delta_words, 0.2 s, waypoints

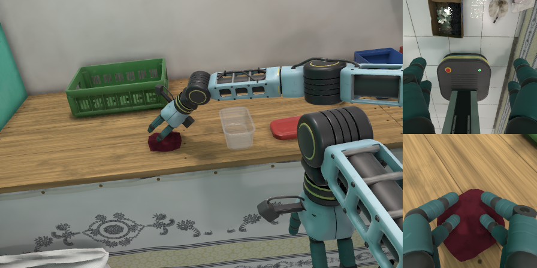R -173 540 919, -61 72 33, 47 0 88, 29, tips 19 -23 131, 19 23 131, -19 23 131, -19 -23 131. L 137 461 361, 0 100 0, -7 0 100, 112, tips 19 66 131, 19 -66 131, -19 -66 131, -19 66 131. Camera 581, -5 52 85, 100 9 0

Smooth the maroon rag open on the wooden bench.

R right 1 down 18 tipaway 0 open 1t500500500 L right 0 tipaway 0
